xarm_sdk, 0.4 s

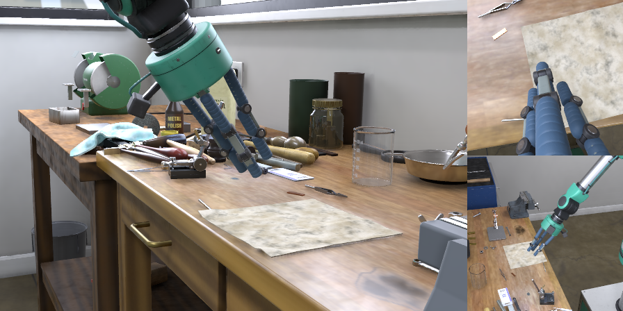R 698 -62 927, 57 1 -82, 45 -84 30, 30. Camera 302 -828 1093, 42 89 -18, 90 -43 1
arm.set_servo_cartesian([697.6, -61.6, 927.3, 159.9, -28.9, 38.2])
arm.set_gripper_position(201)

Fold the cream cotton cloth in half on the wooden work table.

arm.set_servo_cartesian([705.1, -49.2, 921.0, 158.8, -28.5, 38.8])
